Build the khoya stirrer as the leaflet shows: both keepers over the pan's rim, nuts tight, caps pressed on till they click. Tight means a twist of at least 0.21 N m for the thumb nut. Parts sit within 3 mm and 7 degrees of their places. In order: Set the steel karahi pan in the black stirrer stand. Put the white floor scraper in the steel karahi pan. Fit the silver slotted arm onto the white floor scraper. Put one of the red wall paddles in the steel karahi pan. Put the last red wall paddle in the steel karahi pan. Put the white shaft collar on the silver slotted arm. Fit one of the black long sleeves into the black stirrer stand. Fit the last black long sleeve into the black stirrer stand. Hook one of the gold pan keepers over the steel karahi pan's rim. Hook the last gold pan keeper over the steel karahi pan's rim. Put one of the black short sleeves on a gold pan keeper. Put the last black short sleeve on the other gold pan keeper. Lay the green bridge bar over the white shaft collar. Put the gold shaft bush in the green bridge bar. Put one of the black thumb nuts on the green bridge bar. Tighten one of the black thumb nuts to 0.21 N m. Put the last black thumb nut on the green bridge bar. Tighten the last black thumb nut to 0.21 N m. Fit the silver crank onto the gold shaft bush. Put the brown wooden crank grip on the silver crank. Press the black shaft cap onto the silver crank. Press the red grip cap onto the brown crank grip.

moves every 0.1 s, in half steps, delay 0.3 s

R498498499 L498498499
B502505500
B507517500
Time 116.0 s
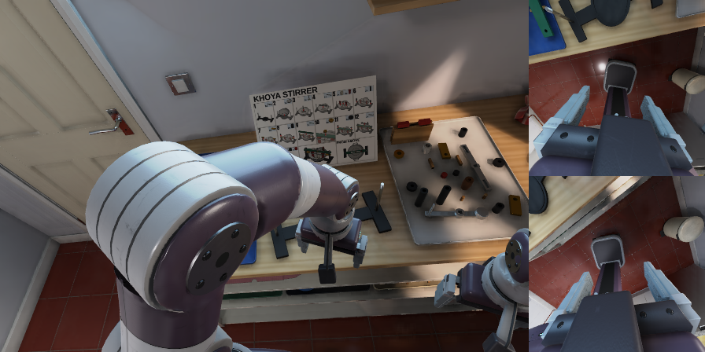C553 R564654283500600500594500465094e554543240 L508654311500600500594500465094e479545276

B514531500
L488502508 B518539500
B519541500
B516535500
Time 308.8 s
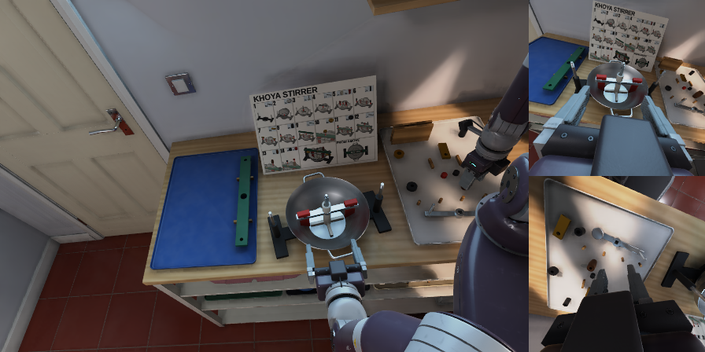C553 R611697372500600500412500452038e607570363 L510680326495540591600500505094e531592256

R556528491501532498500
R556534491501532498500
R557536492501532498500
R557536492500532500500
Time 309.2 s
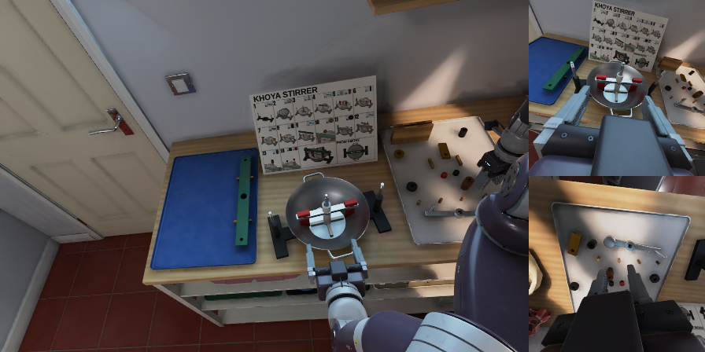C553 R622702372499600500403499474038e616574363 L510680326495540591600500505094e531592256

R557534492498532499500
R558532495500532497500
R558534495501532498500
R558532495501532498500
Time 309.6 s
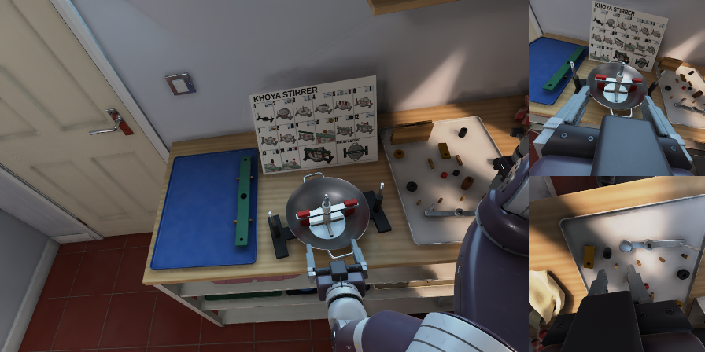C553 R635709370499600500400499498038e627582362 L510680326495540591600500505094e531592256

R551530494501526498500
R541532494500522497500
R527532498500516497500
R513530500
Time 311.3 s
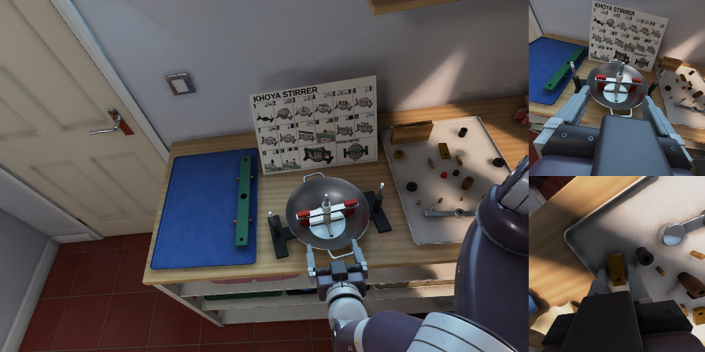C553 R652730370500600500405500531038e645603364 L510680326495540591600500505094e531592256

R500508497
R498512499501502498500
R498512499
R500510500500502500500
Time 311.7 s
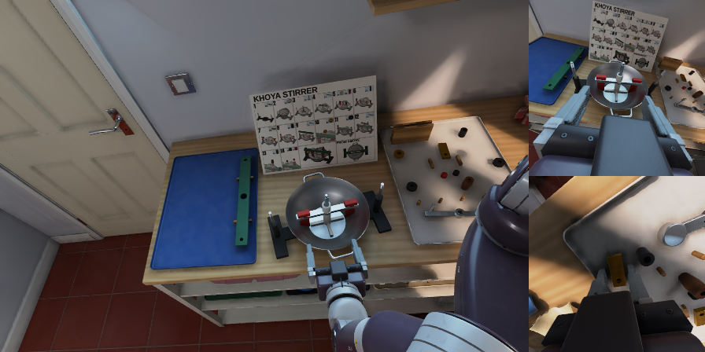C553 R652731370500600500405500530038e645604364 L510680326495540591600500505094e531592256

R500508500
hold
hold
hold
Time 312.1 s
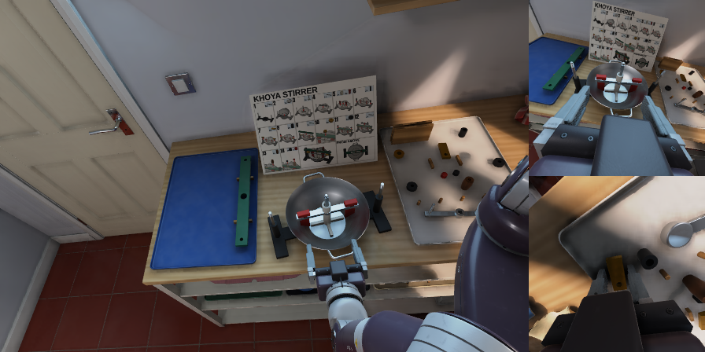C553 R652734370500600500405500532038e645607364 L510680326495540591600500505094e531592256

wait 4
R497498498500500500462
hold
R498498499
hold
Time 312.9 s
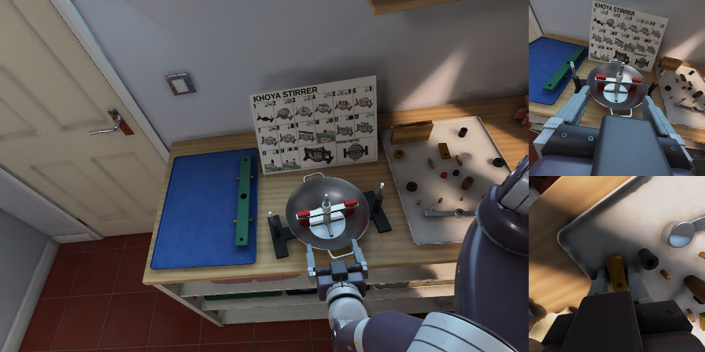C553 R652734370500600500405500532038e645608364 L510680326495540591600500505094e531592256

hold
hold
R498488499
R498476499
R497456498
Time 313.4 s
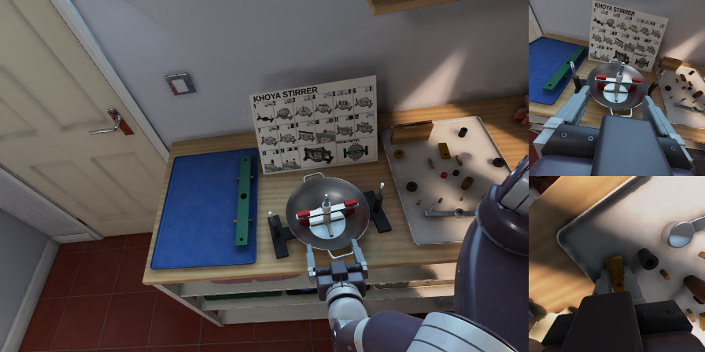C553 R652734370500600500405500532026e646608364 L510680326495540591600500505094e531592256

R494440498
R486430499500494500500
R474430497500490500500
R461436497500484500500
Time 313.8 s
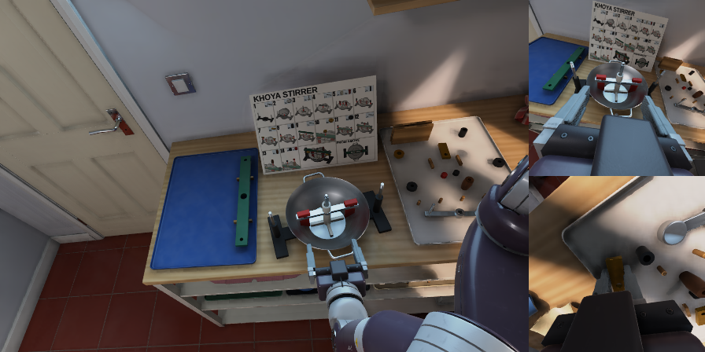C553 R652729370500600500405500532026e645603364 L510680326495540591600500505094e531592256

R448444497500476500500
R439448500499470502500
R434450499499470502500
R432452499500468503500
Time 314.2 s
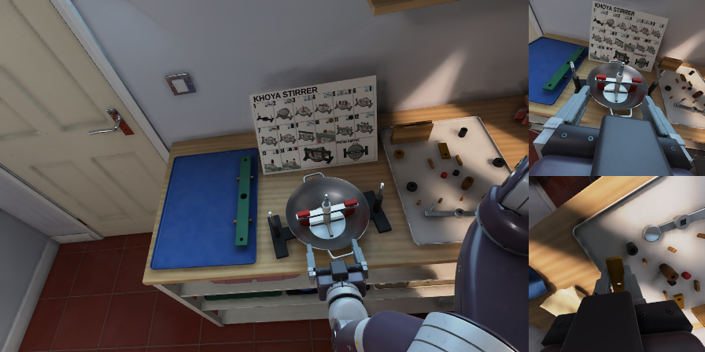C553 R648715371500600500403500525026e640588363 L510680326495540592600501506094e531592256

R432454499500468503500
R432456502500468500500
R433458503500468500500
R433460503499468502500
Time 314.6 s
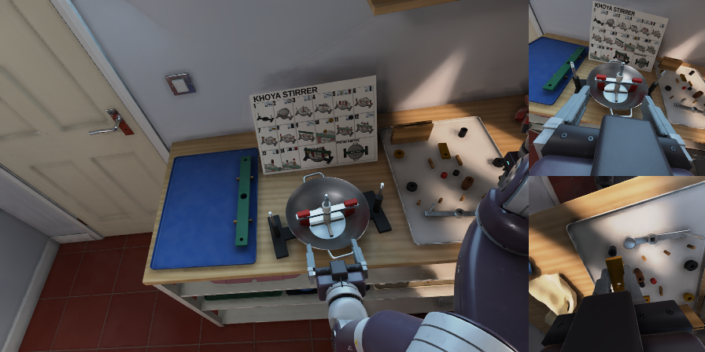C553 R634705371500600500400500503026e628578363 L510680326495540591600500506094e531592256

R435462504500468503500
R433470503500468503500
R432474499499468502500
R427478498500468500500
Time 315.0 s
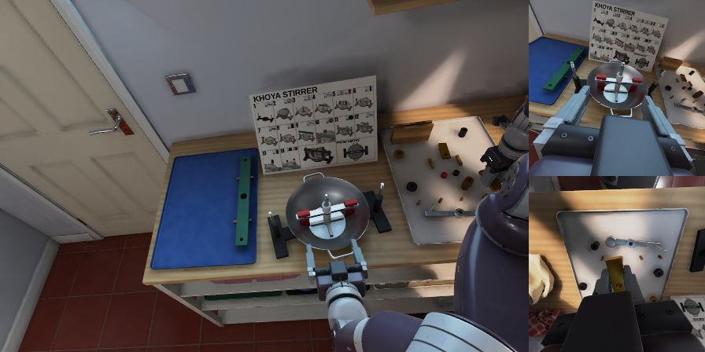C553 R620696371501600500402501479026e616569364 L510680326495540591600500506094e531592256

R426480500502468501500
R426482500500468503500
R426480500499466502500
R428480501499468502500
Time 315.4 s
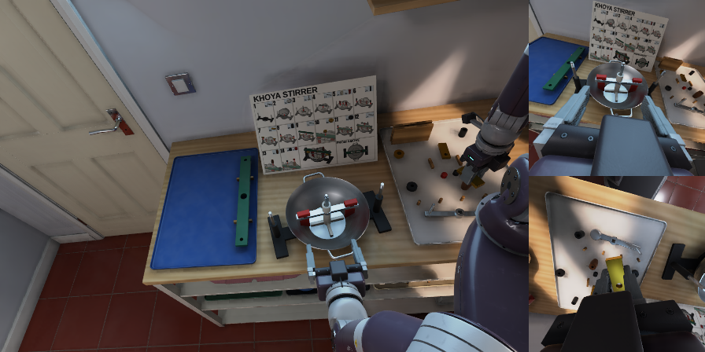C553 R605690372501600500410501457026e603564364 L510680326495540591600500506094e531592256

R426480503500468503500
R425480501500468503500
R425480501500468503500
R428480501499470502500
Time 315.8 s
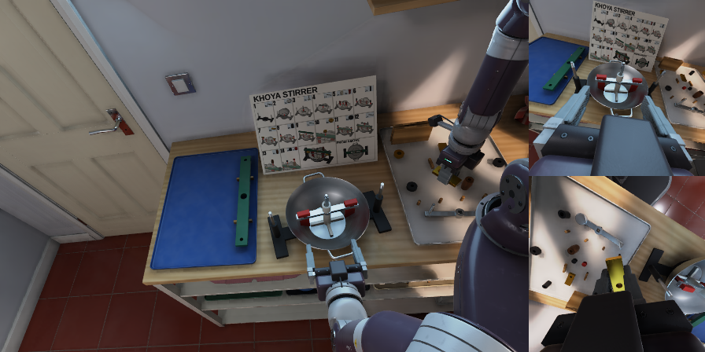C553 R590687372501600500423501436026e589560364 L510680326495540591600500506094e531592256

R430480501499470502500
R429484499500470503500
R427484498500472503500
R446486498500480500500
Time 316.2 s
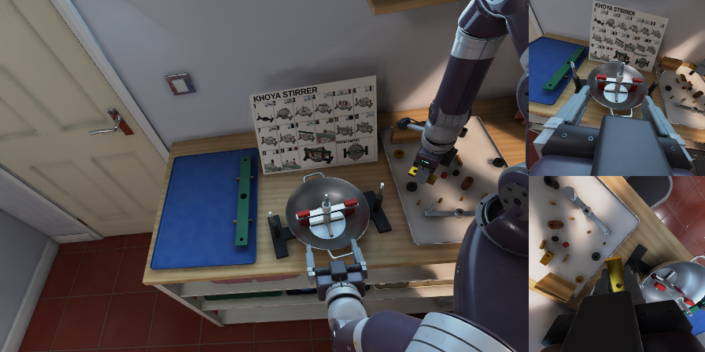C553 R574684372501600500440501420026e576557364 L510680326495540591600500506094e531592256

R473488499
hold
hold
R497498498501496498500
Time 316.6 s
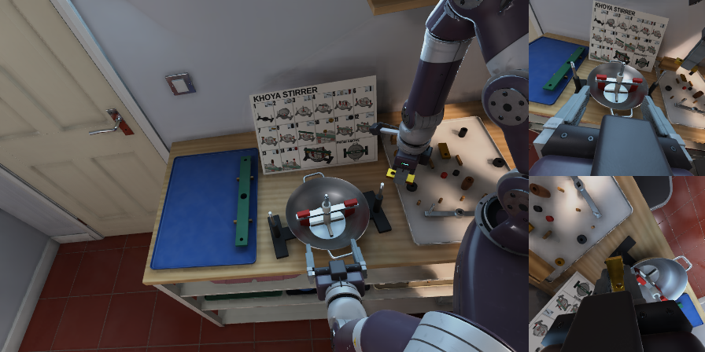C553 R560682371499600500456500410026e566555361 L510680326495540591600500506094e531592256

R465496495501486498500
R432494492501478498500
R415494488500474500500
R413496484500474500500
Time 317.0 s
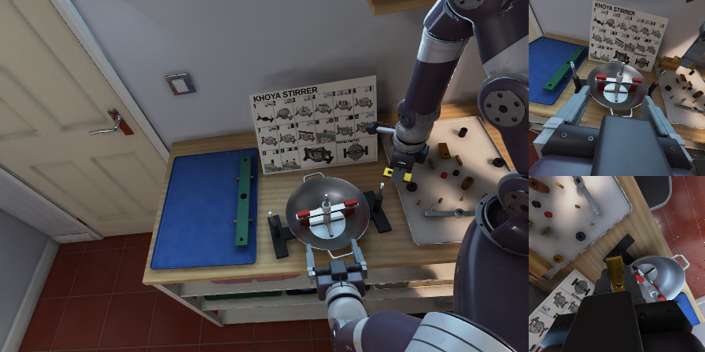C553 R559681372499600500458500409026e566555361 L510680326495540591600500505094e531592256

R413496484499476502500
R414498485499476502500
R412498486499474502500
R409498486500474503500
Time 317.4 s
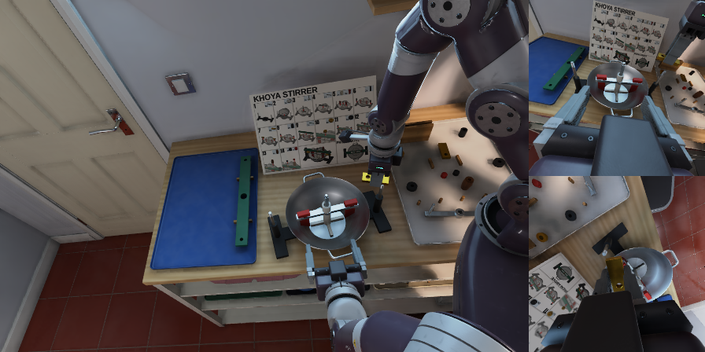C553 R543680370501600501474501403026e556556355 L510680326495540591600500506094e531592256

R408496488500474503500
R409496489499474502500
R410498487499474502500
R414500485500476503500
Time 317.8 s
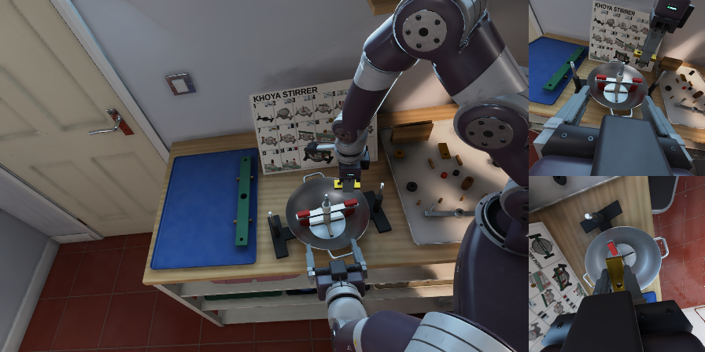C553 R524681368501600501493501400026e546559350 L510680326495540591600500506094e531592256

R420502485500480503500
R426504484499486502500
R434508483499490502500
R438510484
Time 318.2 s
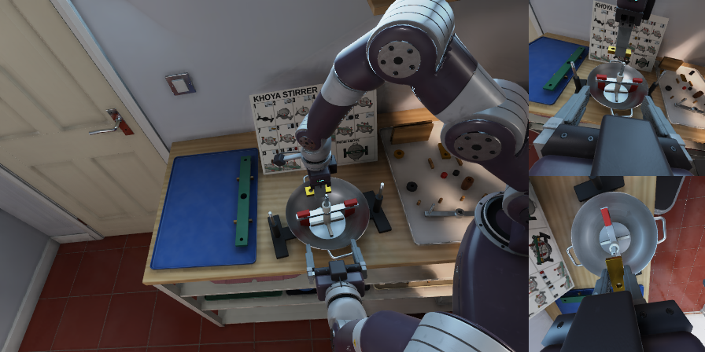C553 R505681366501600501511500401026e538565346 L510680326495540591600500506094e531592256

R442510487
R445510489
R452512490
R456514491
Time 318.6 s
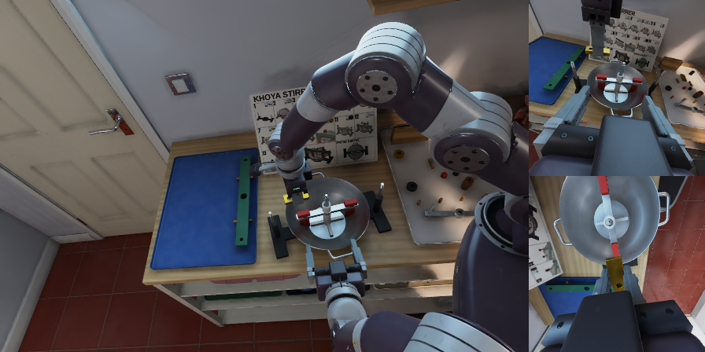C553 R490683363501600500519500402026e531572344 L510680326495540591600500506094e531592256

R468516492
R481514492502500501500
R493514497
R498514499
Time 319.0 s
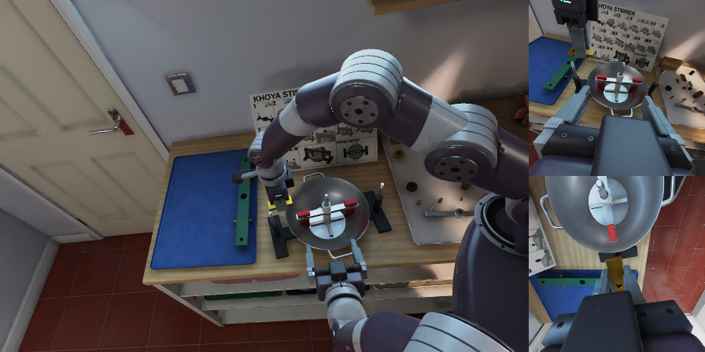C553 R479686361501600500519500402026e525580342 L510680326495540591600500506094e531592256

R501512498
R501510498
R501506498
R501502498
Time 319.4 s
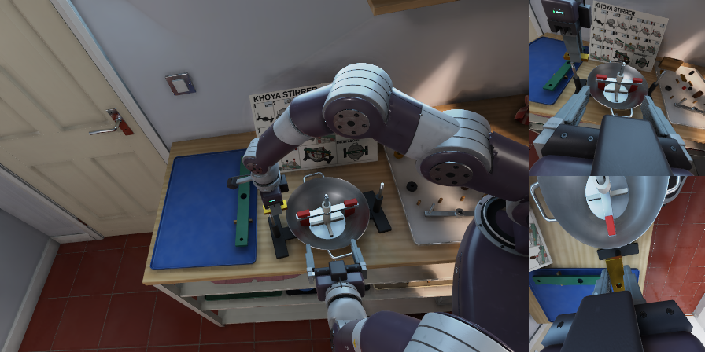C553 R476690361500600501519500402026e523584342 L510680326495540591600500505094e531592256

R502500497
R502498497
hold
hold
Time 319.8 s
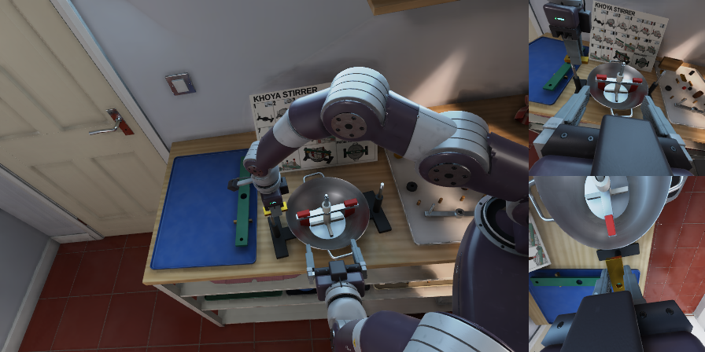C553 R476692361500600501519500402026e522585342 L510680326495540591600500505094e531592256

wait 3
R505498497
hold
hold
R501496498
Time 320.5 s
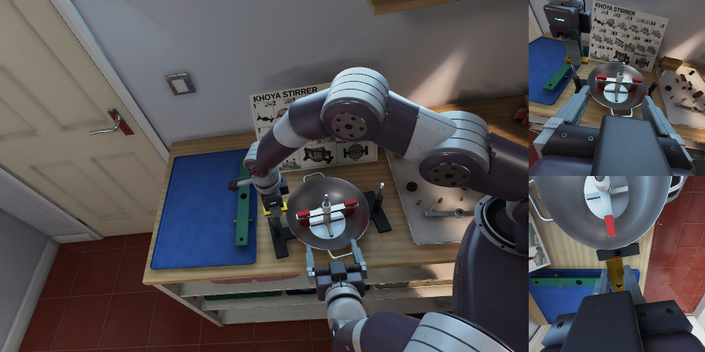C553 R476692360500600501519501402026e522585342 L510680326495540591600500505094e531592256

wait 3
R502500497
R502502497
R501504498
R501504498
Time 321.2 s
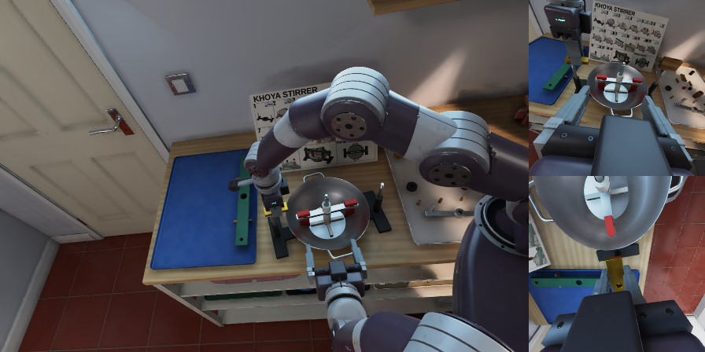C553 R476692360500600501519500402026e522585342 L510680326495540591600500505094e531592256

R501504498
R502504497
R502502497
R500500497
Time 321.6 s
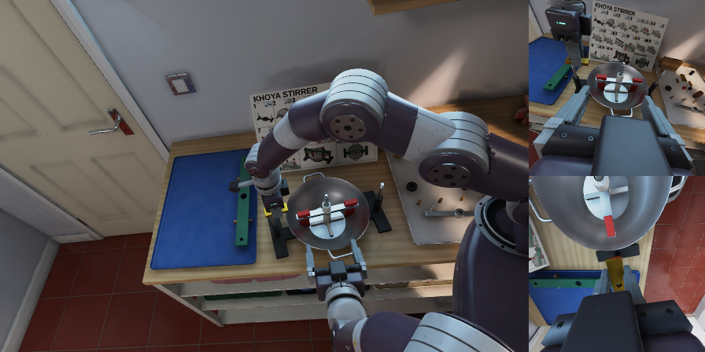C553 R476693360500600500519500402026e522586342 L510680326495540591600500505094e531592256

hold
R501498498
hold
hold
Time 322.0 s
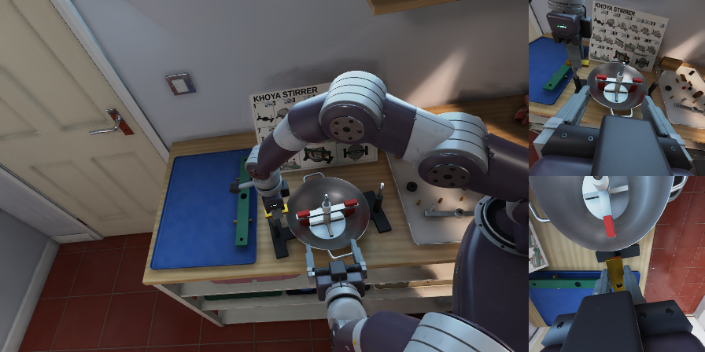C553 R476695360500600500519500402026e521587342 L510680326495540591600500505094e531592256

hold
R502500497
R502504497
R504512498
R503518500
R503522500
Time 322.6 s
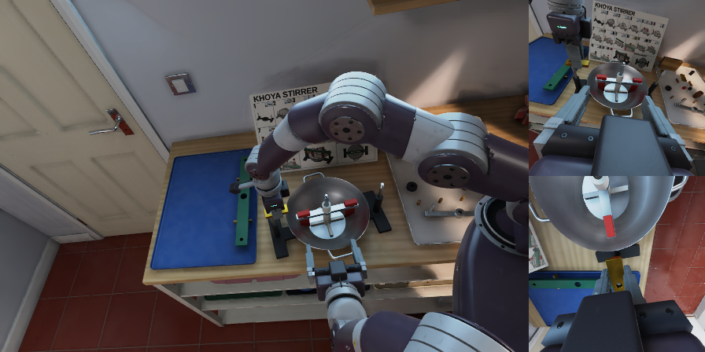C553 R476695360500600501519501402026e521587342 L510680326495540591600500505094e531592256

R504524498
R504522498
R502522497
R501522498
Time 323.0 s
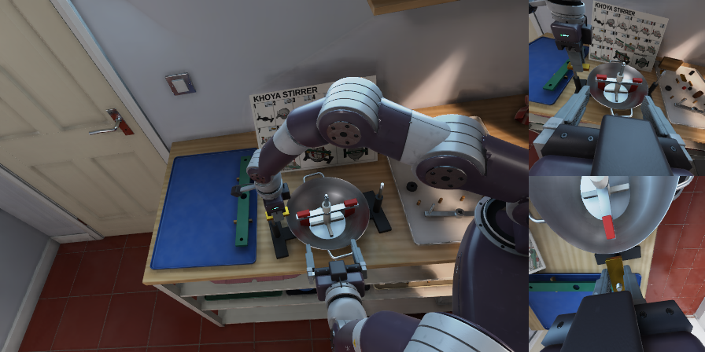C553 R476699360500600500519500402026e520590343 L510680326495540591600500505094e531592256

R501524498
R501524498
R501520498
R502514497
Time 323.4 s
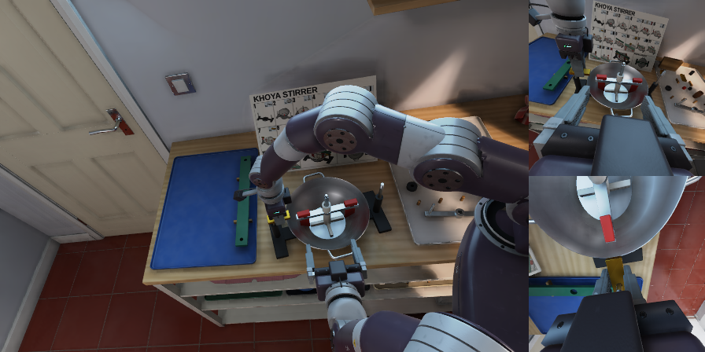C553 R476705360500600500519500402026e519595343 L510680326495540591600500505094e531592256

R501508498
hold
R501498498
hold
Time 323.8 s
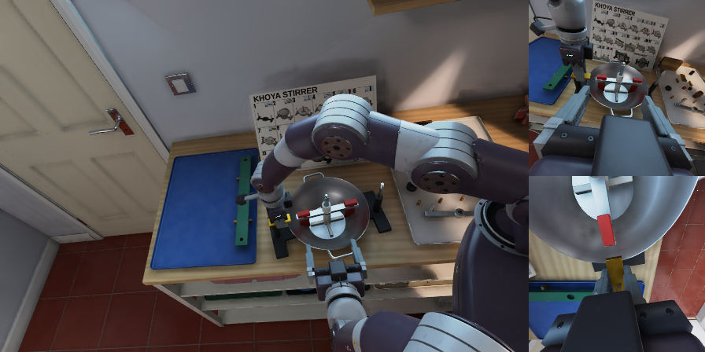C553 R476710360500600500519500402026e518599344 L510680326495540591600500505094e531592256

hold
hold
R501498498
R501500498
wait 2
R502498497
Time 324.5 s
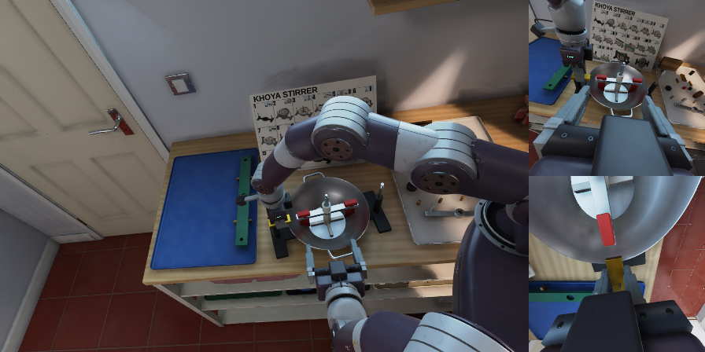C553 R476711360500600501519500402026e518600344 L510680326495540591600500505094e531592256

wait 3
R503498500500500500514
R503498500500500500513
hold
hold
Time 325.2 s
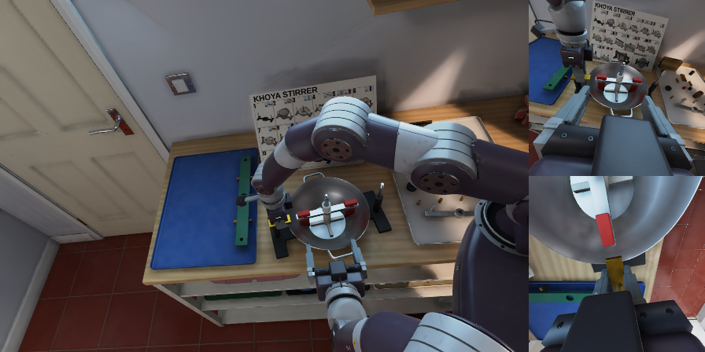C553 R476711360500600501519501402026e518600344 L510680326495540591600500505094e531592256

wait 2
R501488498
R500476497
R500456497
R502440497
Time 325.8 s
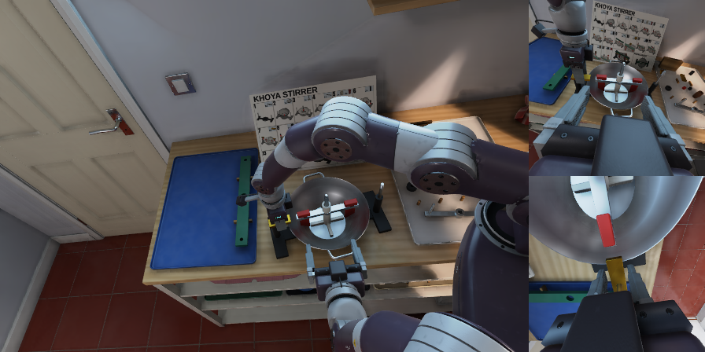C553 R476711360500600500519500402039e518600344 L510680326495540591600500505094e531592256

R513428500500498500500
R523424506500496500500
R540432511500492500500
R557442515498490499500
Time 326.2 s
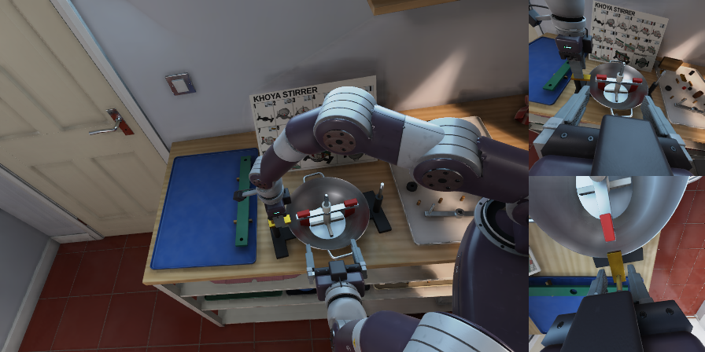C553 R476703360500600501519501402039e520593343 L510680326495540592600500505094e531592256

R573452520500486497500
R584462523500484497500
R587472526498482499500
R584480529500480500500
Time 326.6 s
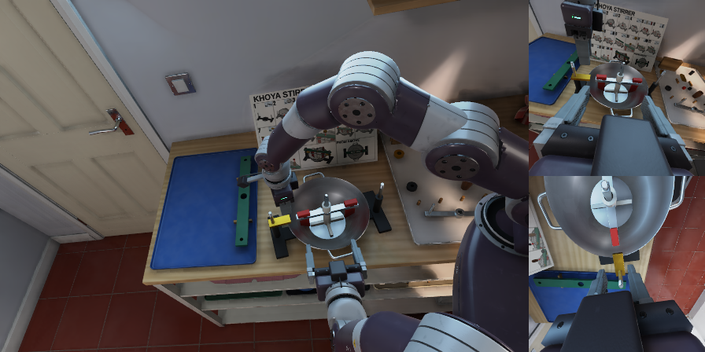C553 R484689363499600500524501403039e526579344 L510680326495540592600500505094e531592256

R585492532501478498500
R583498533500476497500
R585502535500474497500
R585504535501474498500
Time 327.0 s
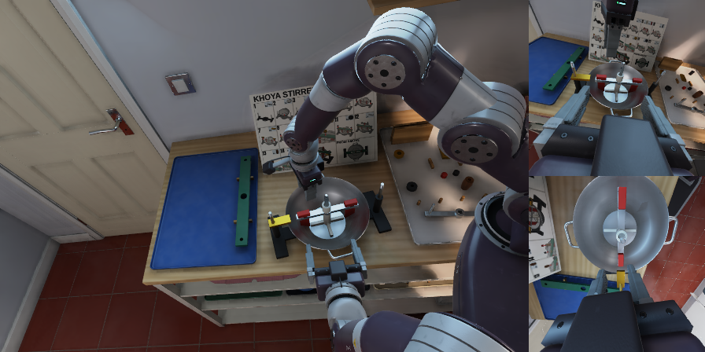C553 R501683369499600500537501407039e536568348 L510680326495540592600500505094e531592256

R588504534501474498500
R589504536501474498500
R588504537501476498500
R588504537501476498500
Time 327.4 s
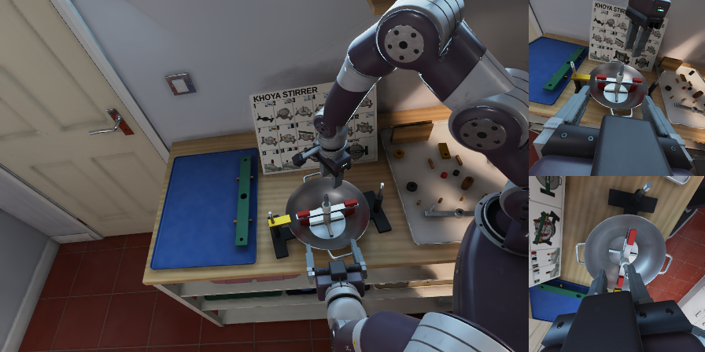C553 R518683376499600500553501415039e545564355 L510680326495540592600500505094e531592256

R587502539500474497500
R587502539500474497500
R588506537501476498500
R588510534501476498500
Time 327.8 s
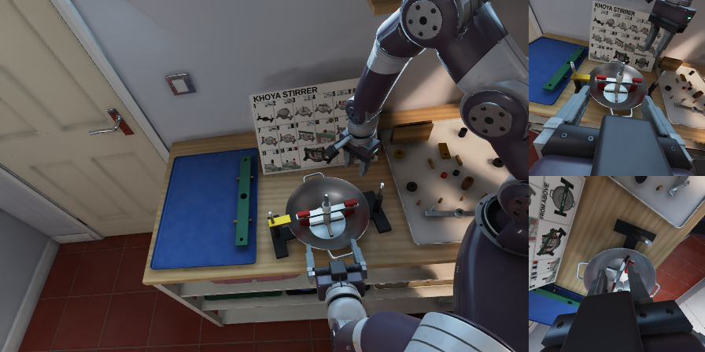C553 R537684385499600500568501427039e555563362 L510680326495540591600500505094e531592256

R585514537501474498500
R584520539501476498500
R583524541501478498500
R580524541501476498500
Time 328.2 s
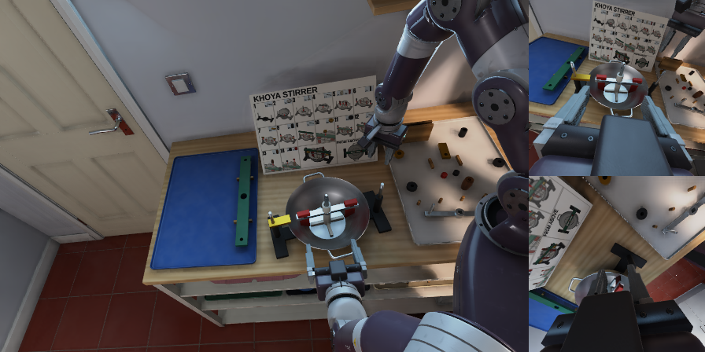C553 R555686393499600500580500440039e566563370 L510680326495540591600500505094e531592256

R580526541501476498500
R580528541501478498500
R580528541501478498500
R582530542501476498500
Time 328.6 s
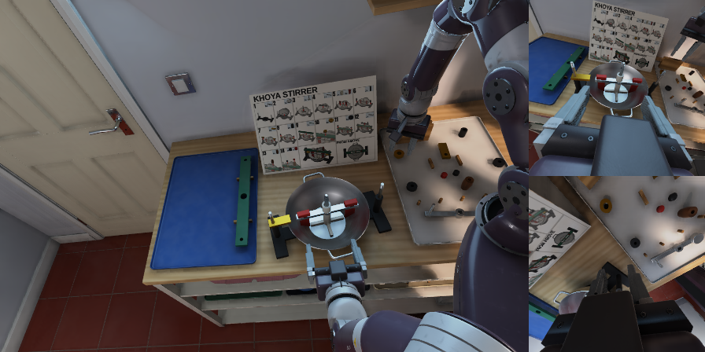C553 R572691402499600500590501456039e578568378 L510680326495540591600500505094e531592256

R580528544501476498500
R580528544501478498500
R577530541501480498500
R574536541501480498500
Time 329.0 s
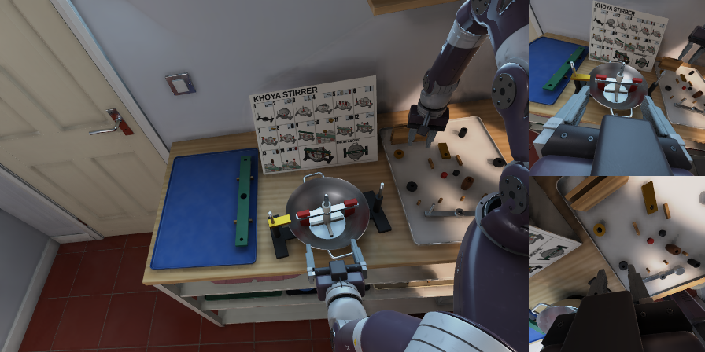C553 R588697411499600500596501472039e590575384 L510680326495540591600500505094e531592256

R571544539501484498500
R568550534501490498500
R560558527501494498500
R548560523
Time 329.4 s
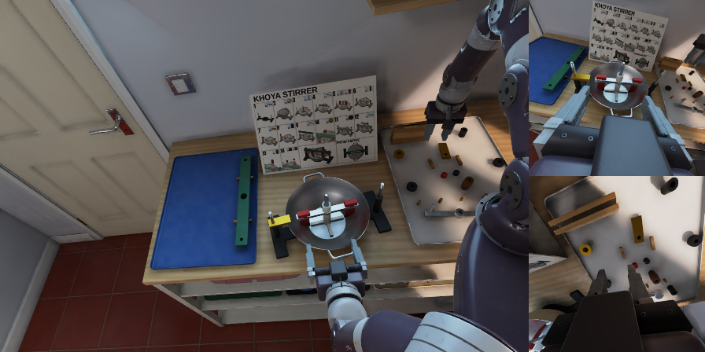C553 R604704421499600499599501487039e601585389 L510680326495540591600500505094e531592256

R536556516
R527550511
R515540507
R506534502503500500500
